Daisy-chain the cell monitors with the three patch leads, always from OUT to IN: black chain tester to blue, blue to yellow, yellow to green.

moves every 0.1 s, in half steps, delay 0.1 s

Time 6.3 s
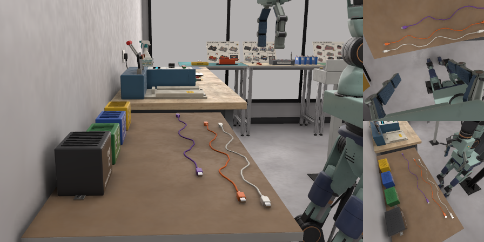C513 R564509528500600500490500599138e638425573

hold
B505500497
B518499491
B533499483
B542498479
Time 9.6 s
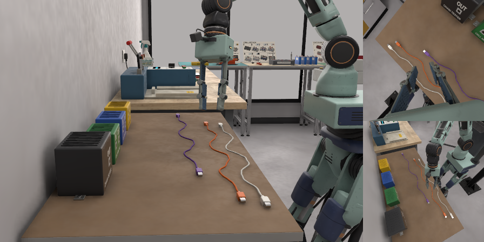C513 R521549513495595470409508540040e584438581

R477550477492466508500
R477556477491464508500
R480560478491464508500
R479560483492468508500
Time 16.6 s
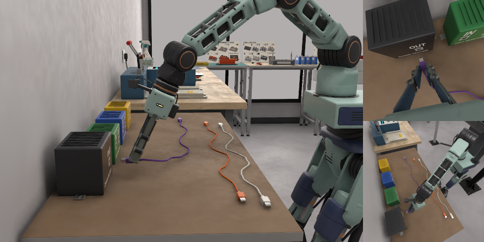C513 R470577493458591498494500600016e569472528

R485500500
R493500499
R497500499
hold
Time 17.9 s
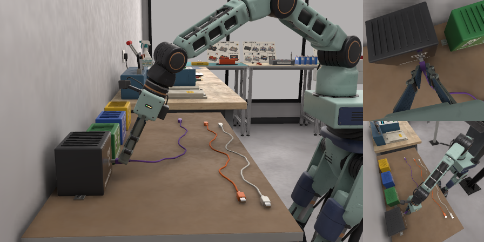C513 R464577493458591498496500600016e566477529

R487502499
R488500499
hold
hold
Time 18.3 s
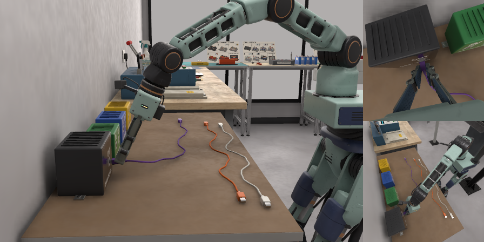C513 R462577493458591498496500600016e564480529

R488500499
R482500499
R478500499
R476500500
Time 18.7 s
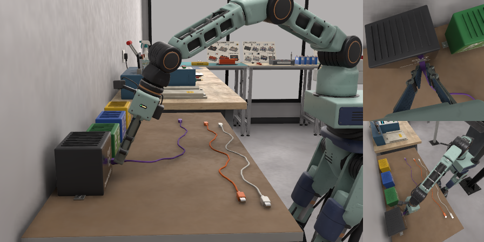C513 R461577492459591498496500600016e563481529

R482500499
hold
R493500499
R502498499
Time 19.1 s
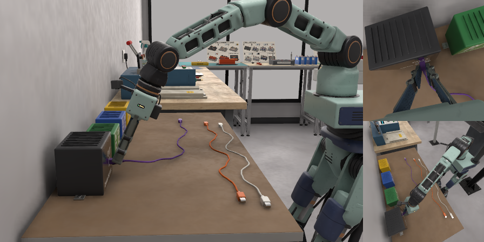C513 R460577492459591498496500600016e562483529

R503498501
R503498501
hold
hold
R503498501502500499524
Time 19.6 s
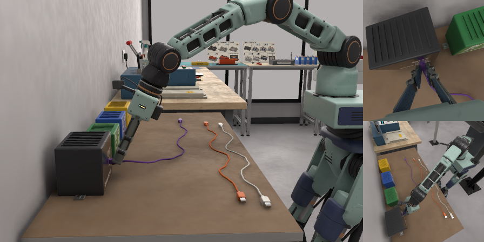C513 R460577492457590498496500600016e563481529

hold
hold
hold
hold
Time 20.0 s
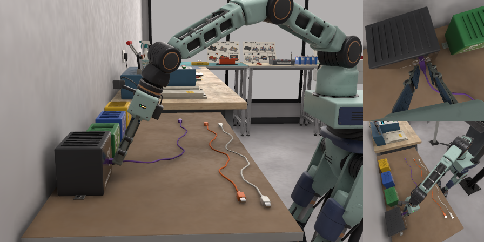C513 R461577493458591499496499600033e564481529

hold
R504490500
R513474501500502500500
R524452509500508500500
